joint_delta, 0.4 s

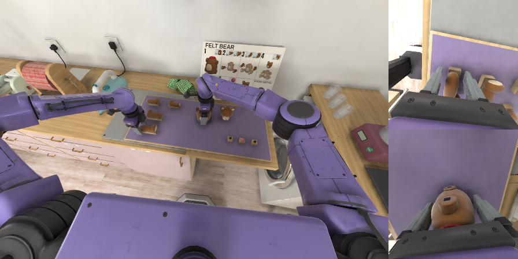R joints 89 6 76 61 68 92 -67, 574 4 37, 0 0 -100, 100 8 0, 94. L joints 124 61 37 112 -63 -74 -31, 459 315 40, 1 1 -100, 100 -6 1, 50. Torso joints 787. Base. Head 6 58. Camera 119 7 616, 53 5 -85, 10 -99 0

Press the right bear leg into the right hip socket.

R496501499503497492506500 L500500500501500500500500 B500500500 E500500
